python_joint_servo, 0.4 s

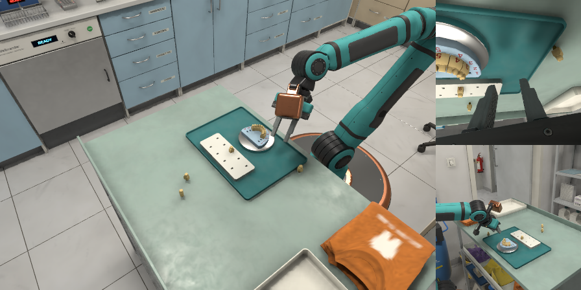R joints 21 -36 134 25 52 -45, 417 -56 87, 60 13 -79, -23 97 -2, 33. Camera 1004 286 732, -47 -50 -72, -72 69 -1
arm.servo_j([0.365, -0.623, 2.341, 0.438, 0.900, -0.789])
arm.gripper.move(0.033)

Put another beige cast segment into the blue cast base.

arm.servo_j([0.287, -0.552, 2.345, 0.647, 1.079, -1.284])
